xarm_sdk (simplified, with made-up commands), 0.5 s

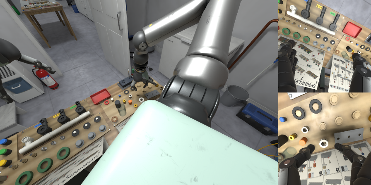R 328 -443 109, 0 0 -100, -55 -83 0, 46, tips 0 -33 145, 23 103 129, 0 31 146, -23 103 129. L 556 -67 363, 0 0 -100, 0 -100 0, 126, tips 0 76 145, 23 -74 147, 0 -74 147, -23 -74 147. Camera 95 -67 622, 33 -52 -79, -84 -54 0
right.set_servo_cartesian([327.9, -443.4, 108.9, -179.9, 0.0, -33.5])
right.set_gripper_position(308)
right.move_thumb(0.0, -32.7, 144.8)
right.move_index(23.0, 102.6, 128.9)
right.move_middle(0.0, 30.7, 146.3)
right.move_ring(-23.0, 102.8, 128.8)
left.set_servo_cartesian([556.2, -67.3, 363.0, -179.8, 0.1, 0.0])
left.set_gripper_position(850)
left.move_thumb(0.0, 75.8, 144.9)
left.move_index(23.0, -74.1, 146.5)
left.move_middle(0.0, -74.1, 146.5)
left.move_ring(-23.0, -74.1, 146.5)

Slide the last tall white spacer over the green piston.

right.set_servo_cartesian([300.4, -417.4, 52.1, -179.9, 0.0, -22.2])
right.set_gripper_position(311)
right.move_thumb(0.0, -32.2, 145.0)
right.move_index(23.0, 103.4, 129.2)
right.move_middle(0.0, 30.6, 146.5)
right.move_ring(-23.0, 102.7, 128.9)
left.set_servo_cartesian([556.4, -67.3, 362.8, -179.9, 0.1, 0.0])
